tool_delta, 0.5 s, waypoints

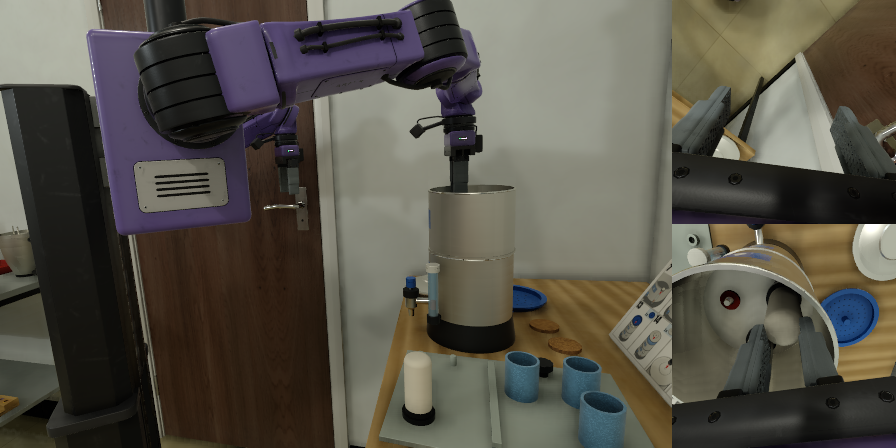R 263 86 836, 0 100 0, 13 0 99, 30. L -140 86 1110, 0 100 0, -37 0 93, 94. Base. Camera 398, -1 17 98, 100 6 0

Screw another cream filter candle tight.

R500500510500500458500 L500500500 B500500500
